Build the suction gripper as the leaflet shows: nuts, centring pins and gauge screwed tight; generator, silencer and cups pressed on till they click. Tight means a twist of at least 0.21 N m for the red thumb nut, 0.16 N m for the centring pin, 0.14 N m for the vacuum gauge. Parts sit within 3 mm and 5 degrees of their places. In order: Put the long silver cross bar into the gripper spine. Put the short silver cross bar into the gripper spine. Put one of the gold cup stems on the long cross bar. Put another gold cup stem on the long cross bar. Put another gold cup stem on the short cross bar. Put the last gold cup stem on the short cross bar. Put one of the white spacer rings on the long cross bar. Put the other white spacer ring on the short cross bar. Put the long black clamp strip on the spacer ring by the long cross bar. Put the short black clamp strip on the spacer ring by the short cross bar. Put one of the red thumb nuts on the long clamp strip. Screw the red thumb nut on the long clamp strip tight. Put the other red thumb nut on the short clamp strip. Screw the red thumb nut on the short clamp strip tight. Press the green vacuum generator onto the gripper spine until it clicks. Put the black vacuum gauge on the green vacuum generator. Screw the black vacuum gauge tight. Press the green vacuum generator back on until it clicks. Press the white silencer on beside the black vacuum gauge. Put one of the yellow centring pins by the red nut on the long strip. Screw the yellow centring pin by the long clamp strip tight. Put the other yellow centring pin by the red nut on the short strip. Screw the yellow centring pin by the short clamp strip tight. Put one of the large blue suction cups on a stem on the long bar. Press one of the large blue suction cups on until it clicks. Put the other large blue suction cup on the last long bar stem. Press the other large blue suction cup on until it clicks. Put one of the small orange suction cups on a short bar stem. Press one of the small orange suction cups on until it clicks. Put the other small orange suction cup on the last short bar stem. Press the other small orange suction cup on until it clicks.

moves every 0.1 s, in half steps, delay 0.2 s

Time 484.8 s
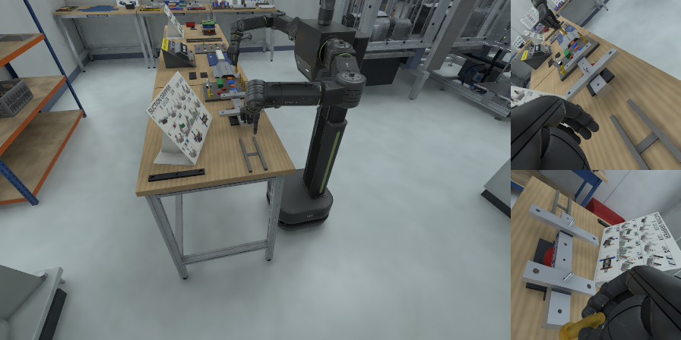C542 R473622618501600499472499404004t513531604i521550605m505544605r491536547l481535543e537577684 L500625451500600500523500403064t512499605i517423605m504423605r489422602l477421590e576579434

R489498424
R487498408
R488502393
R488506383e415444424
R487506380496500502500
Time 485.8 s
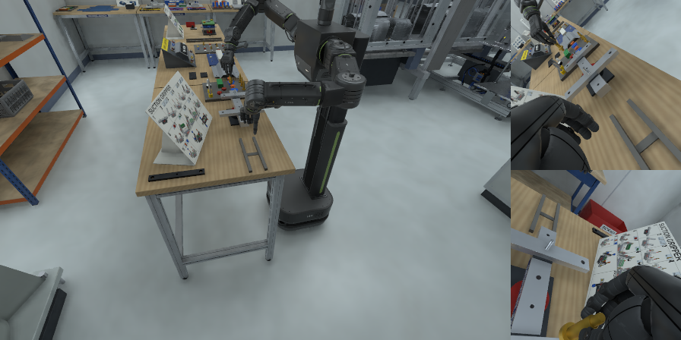C542 R467624577500600499472499404003t512531604i521549605m505544605r491536547l481535543e508549657 L500625451500600500523500403064t512499605i517423605m504423605r489422602l477421590e576579434

R489508382
R487514380e445512396
R484516378e448532399
R484520378t502510496
R485524384 Le497502500
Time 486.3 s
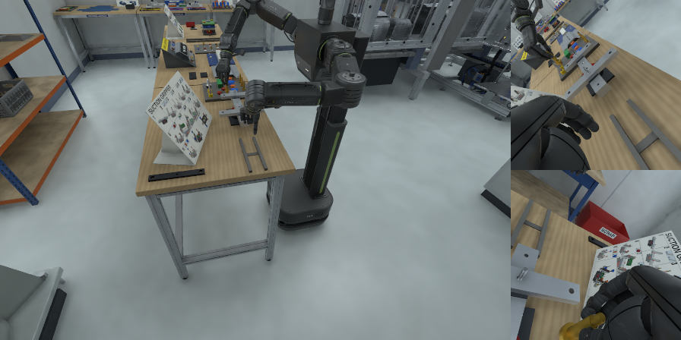C542 R464627551500600499472499404003t512531604i521549605m505544605r491536547l481535543e495549636 L500625450500600500523500403064t512499605i517423605m504423605r489422602l477421590e576579434

R486534405
R484542415
R484560415
R483574410
R481578406
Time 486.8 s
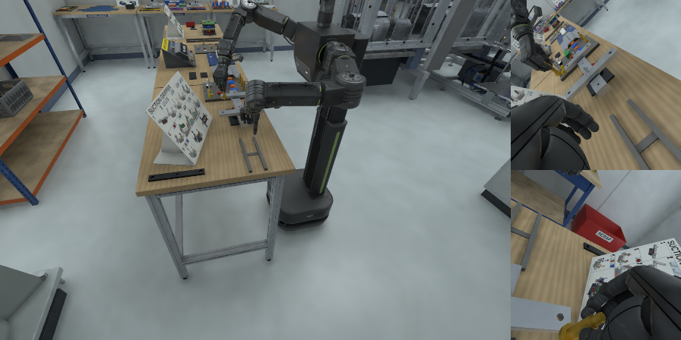C542 R463628542499600496471496404003t513530604i521549605m505544605r491536547l481535543e492557631 L500625451500600500523500403064t512499605i517423605m504423605r489422602l477421590e576579433

hold
Rt503510497
hold
hold
R503498502500500500500
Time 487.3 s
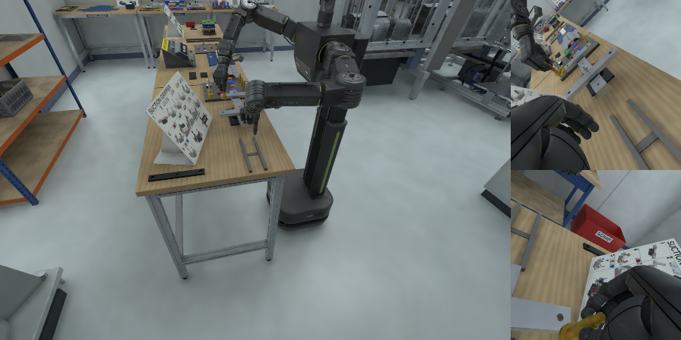C542 R463628542499600496471495404003t513530604i521549605m505544605r491536547l481535543e492557631 L500625450500600500523500403064t512499605i517423605m504423605r489422602l477421590e576579434

hold
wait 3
R504496518
R504494531
R508490553
R509488572
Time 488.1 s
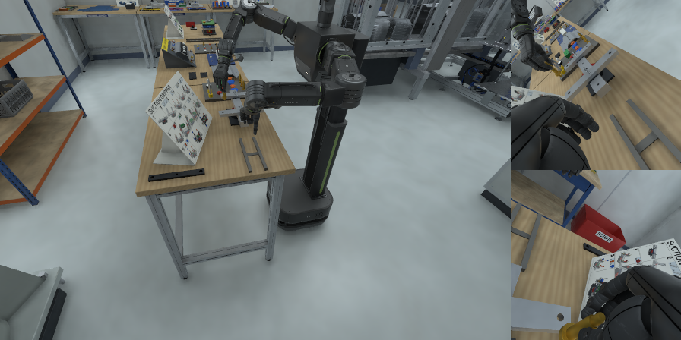C542 R463628543499600496471496404003t513530604i521549605m505544605r491536547l481535543e493557633 L500625450500600500523500403064t512499605i517423605m504423605r489422602l477421590e576579434

R510484590503500500500e533492572
R512482601e541486576
R512476607e550480577
R513474610e556484579
R513474610e560492580
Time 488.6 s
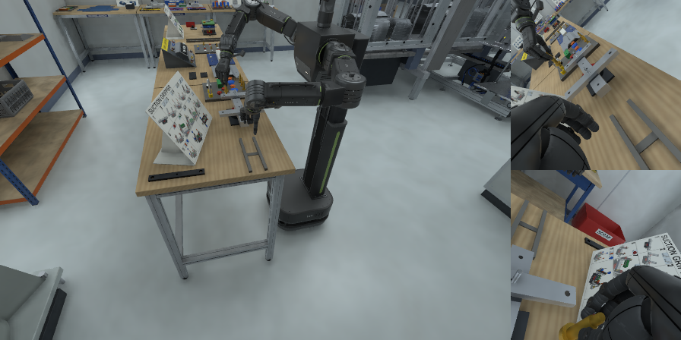C542 R464625560499600496471496404003t513530604i521549605m505544605r491536547l481535543e500554649 L500625450500600500523500403064t512499605i517423605m504423605r489422602l477421590e576579434

R513476610504500498500
R514476611
R513476612
R513476612
R512476611
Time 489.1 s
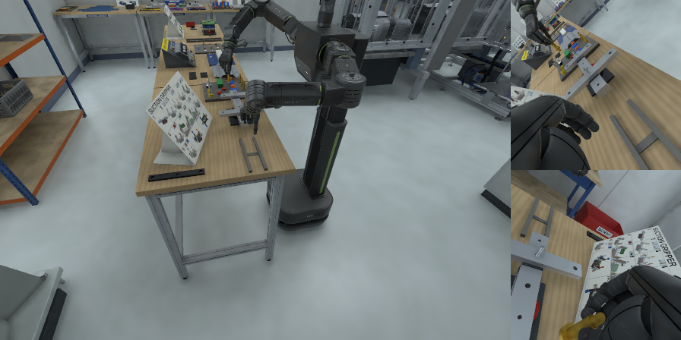C542 R467620583499600497471497404003t513530604i521549605m505544605r491536547l481535543e515557667 L500625450500600500523500403064t512499605i517423605m504423605r489422602l477421590e576579434

R511478608504498498500
R511478606
R510480600
R509482592
R508484573
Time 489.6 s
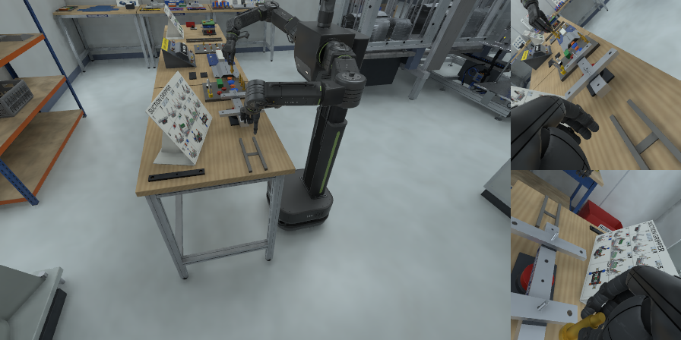C542 R469615606499600498471498404003t514530604i521549605m505544605r491536547l481535543e530569680 L500625451500600500523500403064t512499605i517423605m504423605r489422602l477421590e576579434

R506486555503500500500
R504490531
hold
hold
hold
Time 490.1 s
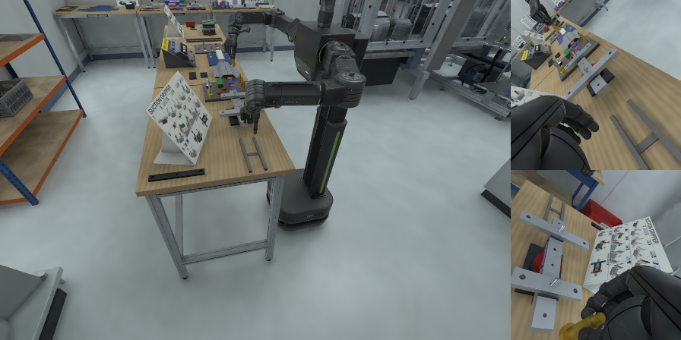C542 R470613619499600499472499404003t514530604i521549605m505544605r491536547l481535543e536575684 L500625451500600500523500403064t512499605i517423605m504423605r489422602l477421590e576579434

R503506502501502498500
R504516505501506498500
R506532509501510498500
R508544513502514501500
R509556514500516500500
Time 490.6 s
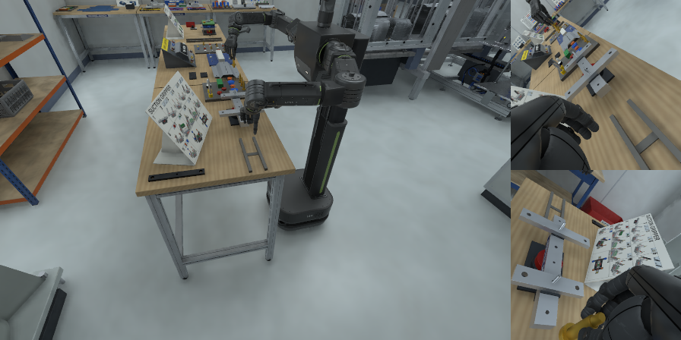C542 R470615620500600500469500405003t514530604i521549605m505544605r491536547l481535543e536577684 L500625451500600500523500403064t512499605i517423605m504423605r489422602l477421590e576579434

R511564516500518500500
R512568517500520500500
R512568517502520501500
R512564514502520501500
R512556511500518500500e519518504
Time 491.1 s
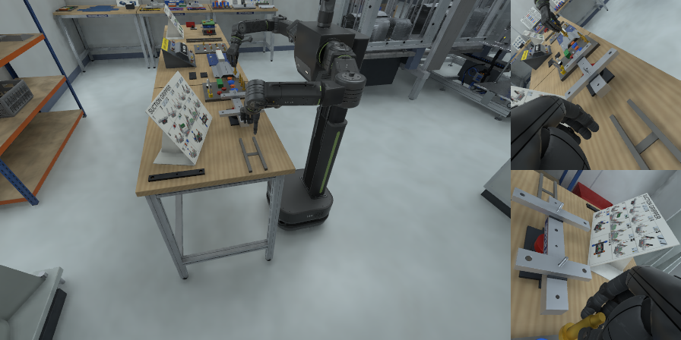C542 R472629623500600500456500410003t514530604i521549605m505544605r491536547l481535543e542585686 L500625451500600500523500403064t512499605i517423605m504423605r489422602l477421590e576579434

R510544510500514500500
R508532509500510500500
R504518505t502507498i498493498m500499500
hold
Rm500500499
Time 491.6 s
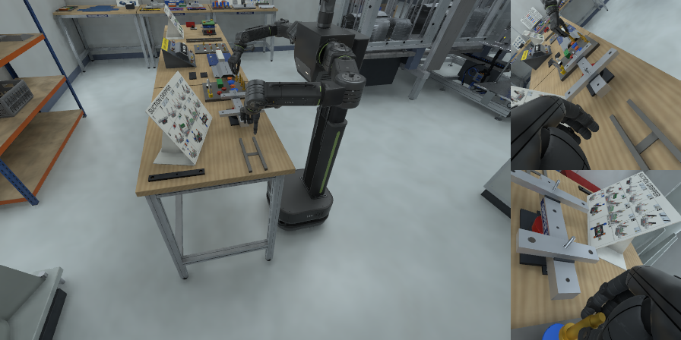C542 R474639625501600500448501415003t514530604i521549605m505544605r491536547l481535543e545589686 L500625451500600500523500403064t512499605i517423605m504423605r489422602l477421590e576579434

Rm500500499
hold
hold
Re500512497
Re504530495
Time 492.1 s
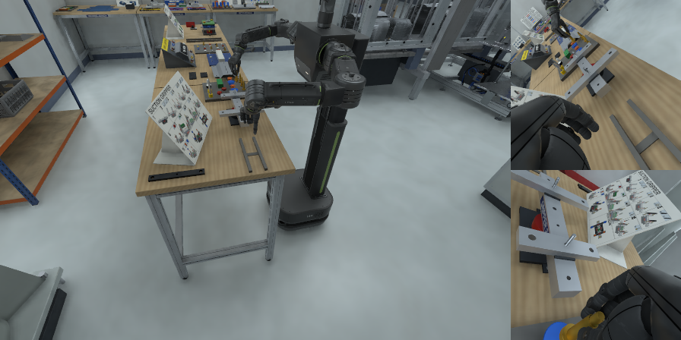C542 R473639625500600500447501415004t514530604i521549606m505544604r491536547l481535543e545588686 L500625451500600500523500403064t512499605i517423605m504423605r489422602l477421590e576579434

Re506550492
Re505568486
Re504584481
R503498500e503596472
Re500604460
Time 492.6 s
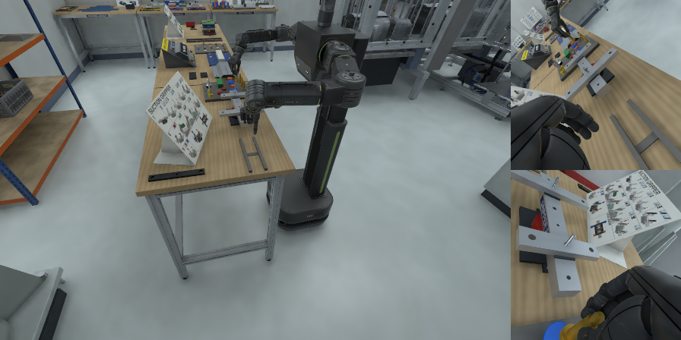C542 R473639625500600501447501415004t514530604i521549606m505544604r491536547l481535543e547600684 L500625451500600500523500403064t512499605i517423605m504423605r489422602l477421590e576579434

Re498600453
Re495570464
Rt501508498i497491497m500500501
Rt500507498i498493497
Ri498493497
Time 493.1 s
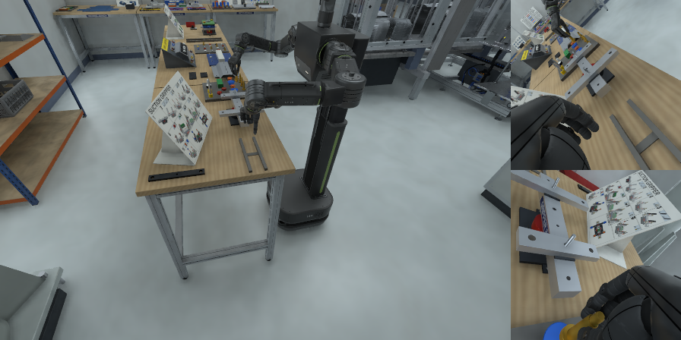C542 R473639625500600500447501415004t514530604i521549606m505544604r491536547l481535543e547617677 L500625451500600500523500403064t512499605i517423605m504423605r489422602l477421590e576579434

hold
hold
R495496494
R489492484e480474507
R479484472500498500500e463454512
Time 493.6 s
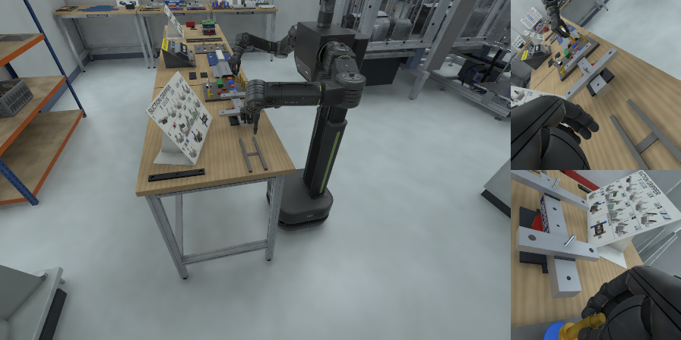C542 R473639625500600501447501415004t513530604i520549605m505544605r491536547l481535543e546617677 L500625451500600500523500403064t512499605i517423605m504423605r489422602l477421590e576579434

R472480461e452440514
R464476451499496502500t501508497i498492497m500499499e440440507
R461474446t501510497i498491497e434452495
R463474440497496500500e433472482
R467476438497496500500e435490474
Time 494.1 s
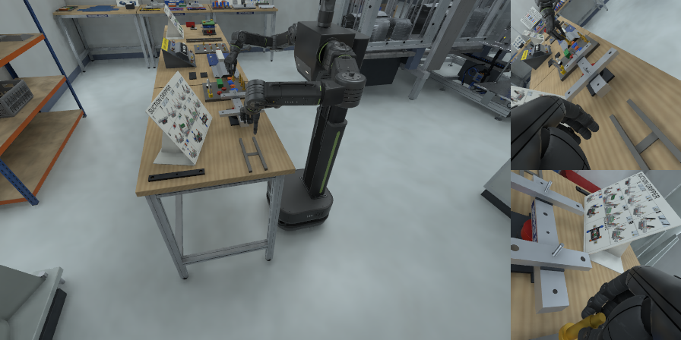C542 R467635616500600501449501414003t514530604i520549605m505544605r491536547l481535543e536607678 L500625451500600500523500403064t512499605i517423605m504423605r489422602l477421590e576579434

R472478434497494500500i498490496e437498468
R476478432499494502500e438498463
R480478427499492502500e439496462
R482482424499492502500e440494460
R487486428499492502500e444494461
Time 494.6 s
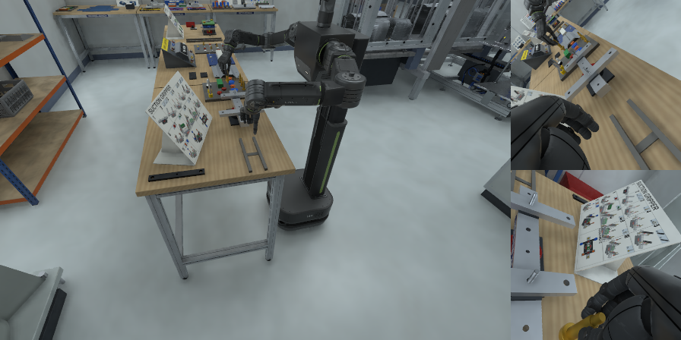C542 R460631602501600501453501412003t513531604i521549605m505544605r491536547l481535543e522605672 L500625451500600500523500403064t512499605i517423605m504423605r489422602l477421590e576579434

R489486434499492502500e452492464
R494488448499492502500e464492471
R498492463e474494478
R500494480
hold
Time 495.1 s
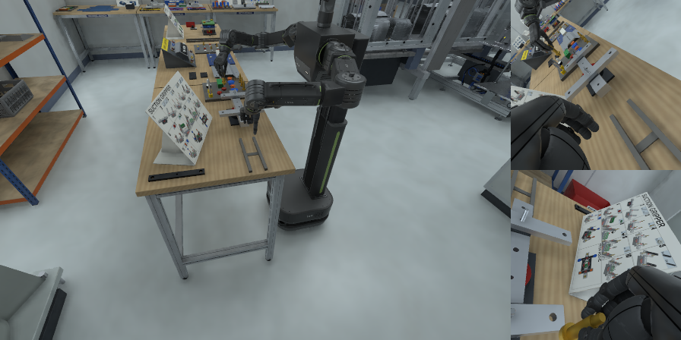C542 R457628589500600501458501409003t513531604i521549605m505544605r491536547l481535543e512603665 L500625450500600500523500403064t512499605i517423605m504423605r489422602l477421590e576579434

R503498500
hold
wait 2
R503498490497498500500
R505498476497496500500
R505498456496492502500
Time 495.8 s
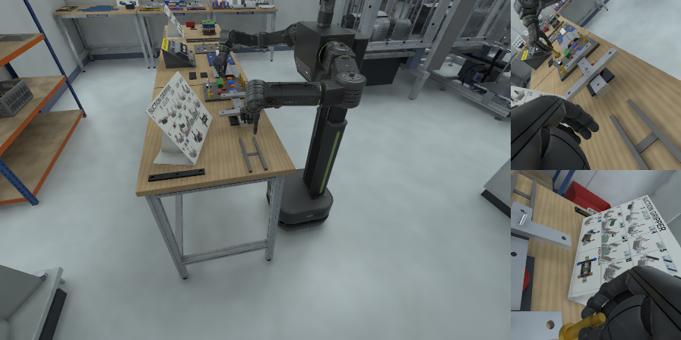C542 R457628588500600500458500409003t513531604i521549605m505544605r491536547l481535543e512603664 L500625451500600500523500403064t512499605i517423605m504423605r489422602l477421590e576579434

R507498440496490502500
R507498420495488504500e464504455
R507498410495488504500e460500447
R508500406495488504500e459502442
R510500407495488504500
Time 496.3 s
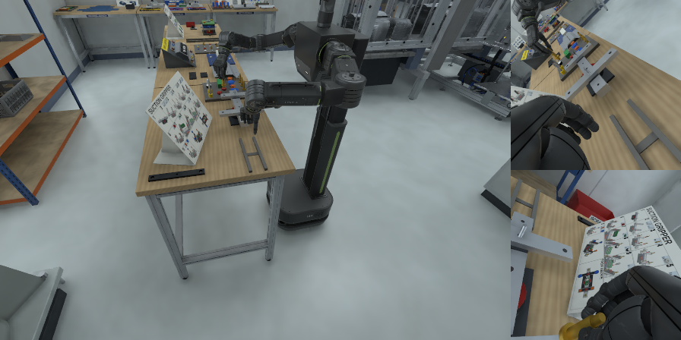C542 R458628575499600497464497407003t513531604i521549605m505544605r491536547l481535543e506605656 L500625451500600500523500403064t512499605i517423605m504423605r489422602l477421590e576579434

R511500406
R511500406496494502500
R513502402
R513504402
R514512401
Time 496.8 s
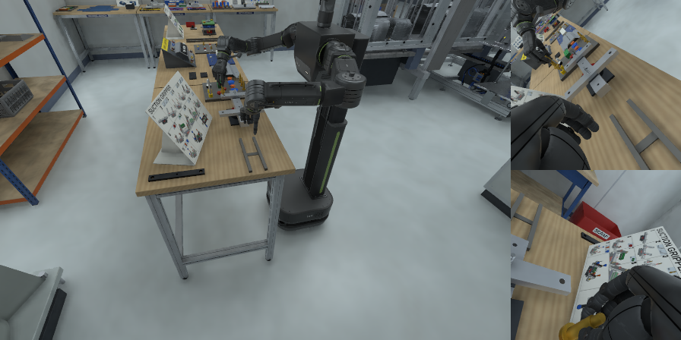C542 R459629555498600495471494405003t513531604i521549605m505544605r491536547l481535543e498607641 L500625450500600500523500403064t512499605i517423605m504423605r489422602l477421590e576579434

R512518404499500502500
R509526422
R506532442
R504536465
R500534483
